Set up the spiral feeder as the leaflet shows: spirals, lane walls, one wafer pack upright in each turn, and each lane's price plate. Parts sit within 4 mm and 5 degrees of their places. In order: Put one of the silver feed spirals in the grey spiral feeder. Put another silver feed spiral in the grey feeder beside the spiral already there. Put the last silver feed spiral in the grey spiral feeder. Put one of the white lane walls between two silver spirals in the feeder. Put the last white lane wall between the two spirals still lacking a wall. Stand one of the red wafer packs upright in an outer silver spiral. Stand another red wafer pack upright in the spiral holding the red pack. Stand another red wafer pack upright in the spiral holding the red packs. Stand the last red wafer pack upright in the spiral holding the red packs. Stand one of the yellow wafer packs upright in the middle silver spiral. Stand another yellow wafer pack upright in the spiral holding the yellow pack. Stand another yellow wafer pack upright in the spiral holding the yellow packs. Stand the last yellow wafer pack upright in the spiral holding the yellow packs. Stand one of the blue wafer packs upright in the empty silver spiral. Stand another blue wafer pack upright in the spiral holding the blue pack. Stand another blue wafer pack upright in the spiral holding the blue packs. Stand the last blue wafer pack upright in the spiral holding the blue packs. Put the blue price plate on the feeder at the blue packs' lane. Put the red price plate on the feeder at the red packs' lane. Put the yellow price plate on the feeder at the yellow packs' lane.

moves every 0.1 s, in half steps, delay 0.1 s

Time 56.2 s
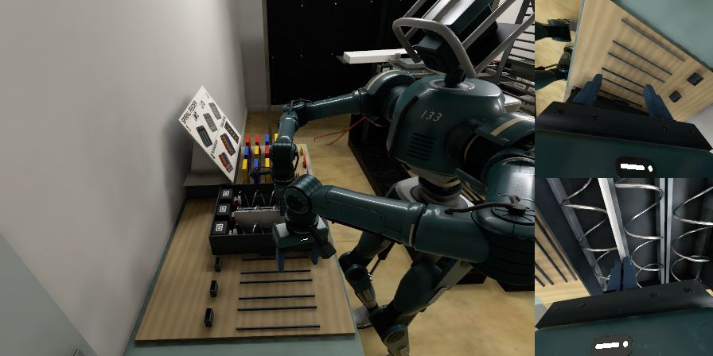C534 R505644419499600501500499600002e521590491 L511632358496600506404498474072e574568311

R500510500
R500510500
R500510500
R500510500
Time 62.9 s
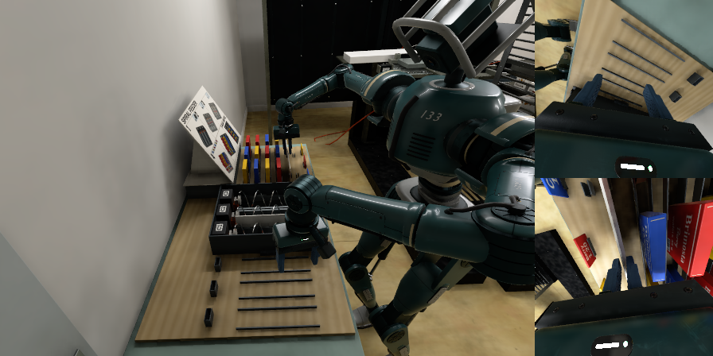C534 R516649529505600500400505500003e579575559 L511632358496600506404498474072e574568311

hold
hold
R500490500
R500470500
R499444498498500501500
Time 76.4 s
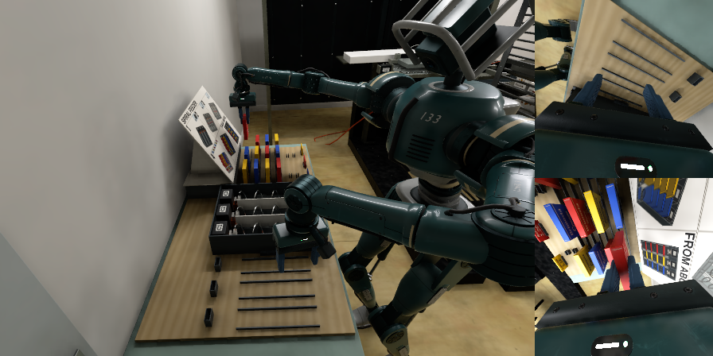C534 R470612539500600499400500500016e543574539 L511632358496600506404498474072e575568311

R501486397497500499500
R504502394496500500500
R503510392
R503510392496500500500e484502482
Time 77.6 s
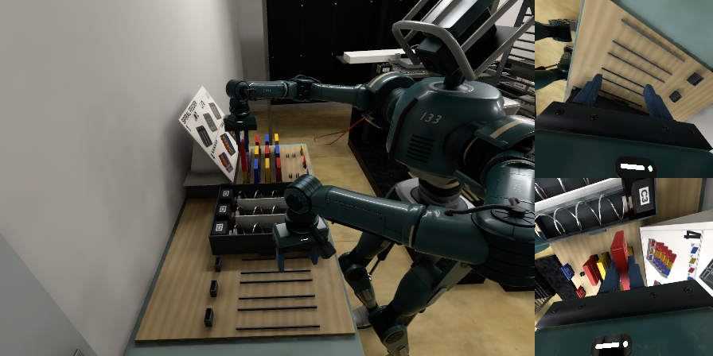C534 R473615468500600493400500500016e529577521 L511632358496600506404498474072e575569311

R504510394
R504510394496500500500
R502510395
R501510393496500500500
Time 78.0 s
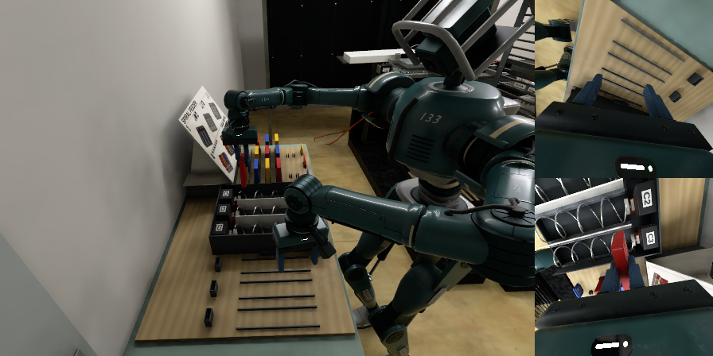C534 R474617447500600490400500500016e523578507 L511632358496600506404498474072e575569311

R503510392
R504510394496500500500
R503508396
R503506404
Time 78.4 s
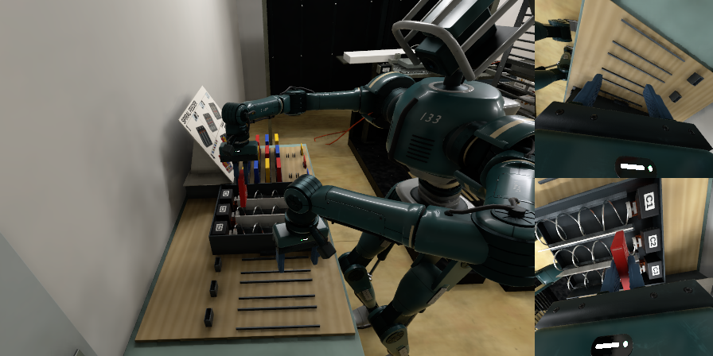C534 R474620424500599488400500500016e520579489 L511632358496600506404498474072e575569311

R503504415
R502504432
R500506455498500501500
R499510479
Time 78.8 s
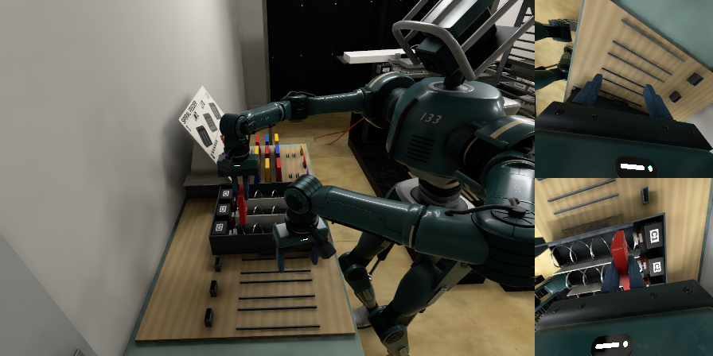C534 R475621409500599488400500500016e520578475 L511633358496600506404498474072e575569311

R500510496
R500506500
hold
hold
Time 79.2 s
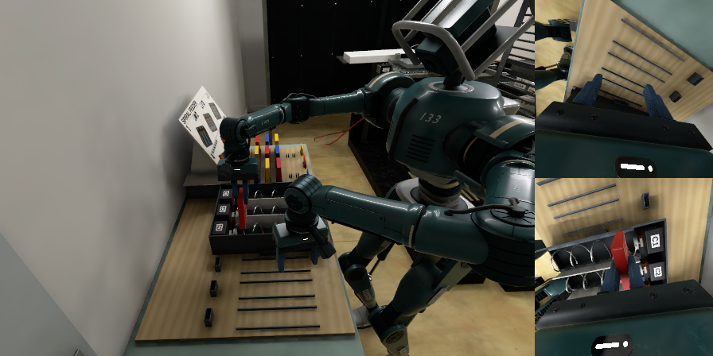C534 R475622409500599487400500500016e520579475 L511632358496600506404498474072e575569311

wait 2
R499512503500498500500
R500524504502498499500
R500524504
R501514502
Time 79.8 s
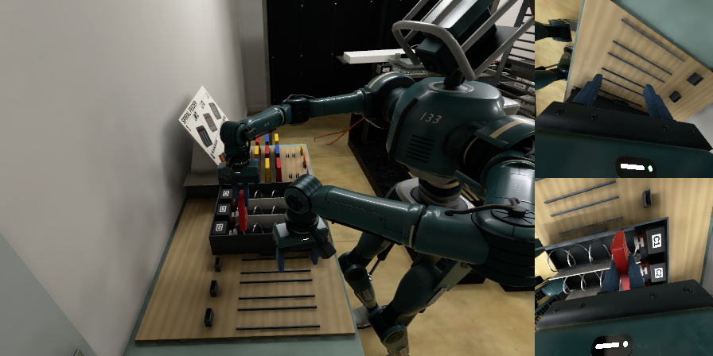C534 R475626409500599488400500499016e520581475 L511633358496600506404498474072e575569311

R500508504
R500504507
R499504503502498499500
R501508497507498500500
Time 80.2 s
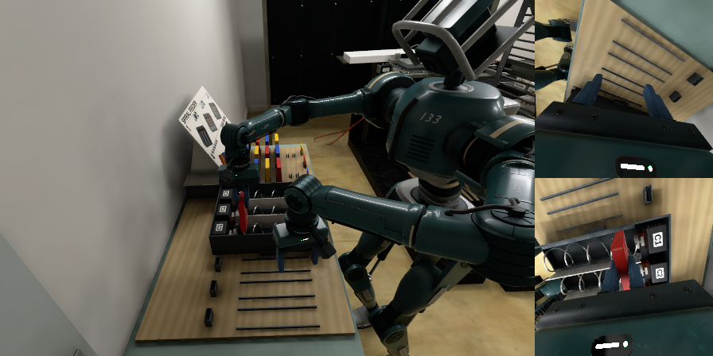C534 R475628410501599489400500498016e520581476 L511632358496600506404498474072e575569311

R502520492514500500500
R501532490517500501500
R501540490514500500500
R500540493509500499500
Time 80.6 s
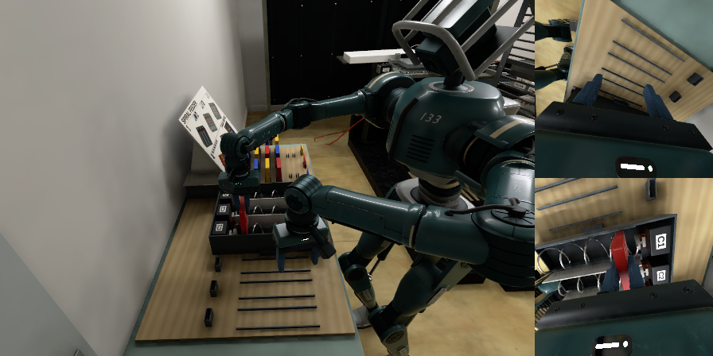C534 R475635408500600500400500498016e521582468 L511633358496600506404498474072e575569311

R500532496
R499522498
R500512500
hold
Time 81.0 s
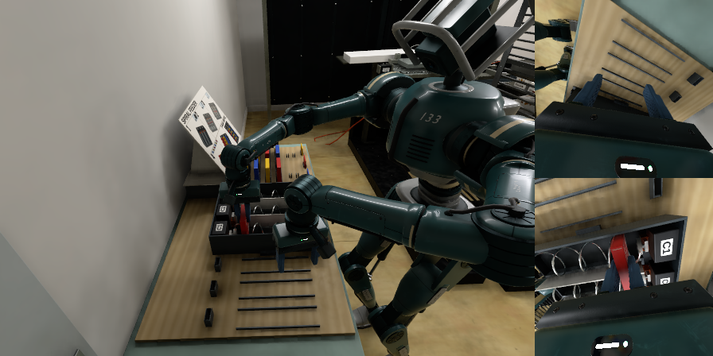C534 R475639408501600501400501498016e522584465 L511632358496600506404498474072e575569311

hold
R500502500500500500514
R500502500500500500512
hold
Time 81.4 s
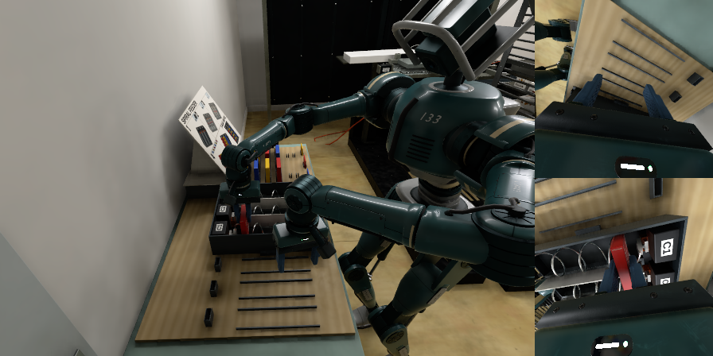C534 R475639408500600501400500498028e522585466 L511633358496600506404498474072e575569311

hold
R500488500
R500470500
R502450506
